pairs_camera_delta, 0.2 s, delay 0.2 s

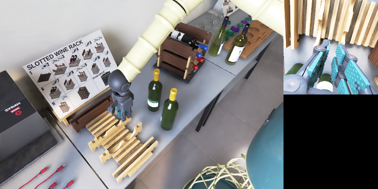R -81 95 868, 1 63 78, -62 -61 50, 16. Base. Camera 1708, 0 -63 -77

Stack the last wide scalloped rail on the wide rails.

position x=-15 y=+90 z=+1 rotation rx=-0.4 ry=-3.5 rz=-4.1 | base forward=+0 left=+0 turn_left=+0.0
